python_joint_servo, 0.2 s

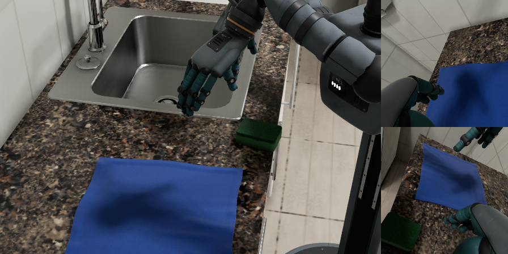R joints 11 117 29 132 128 -68 27, 288 -171 1080, -14 5 -99, 89 44 -10, 96, tips 15 -9 124, 21 102 125, 4 103 126, -12 103 122, -28 102 103. L joints 120 8 -79 76 81 -98 67, 476 -37 1138, 0 0 -100, -100 0 0, 96, tips 15 12 123, 21 -106 124, 4 -106 125, -13 -107 122, -28 -104 102. Torso joints 660. Camera 1029 753 1794, -43 -67 -61, -84 55 -1
right.servo_j([0.185, 2.041, 0.512, 2.301, 2.242, -1.179, 0.478])
right.gripper.move(0.096)
right.move_thumb(0.015, -0.009, 0.124)
right.move_index(0.021, 0.102, 0.125)
right.move_middle(0.004, 0.103, 0.126)
right.move_ring(-0.012, 0.103, 0.122)
right.move_little(-0.028, 0.102, 0.103)
left.servo_j([2.092, 0.143, -1.382, 1.330, 1.407, -1.707, 1.165])
left.gripper.move(0.096)
left.move_thumb(0.015, 0.012, 0.123)
left.move_index(0.021, -0.106, 0.124)
left.move_middle(0.004, -0.106, 0.125)
left.move_ring(-0.013, -0.107, 0.122)
left.move_little(-0.028, -0.104, 0.102)
torso.move(0.660)

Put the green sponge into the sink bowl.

right.servo_j([-0.024, 2.111, 0.566, 2.336, 2.267, -1.002, 0.379])
right.move_index(0.021, 0.103, 0.125)
right.move_middle(0.004, 0.103, 0.125)
right.move_ring(-0.013, 0.104, 0.122)
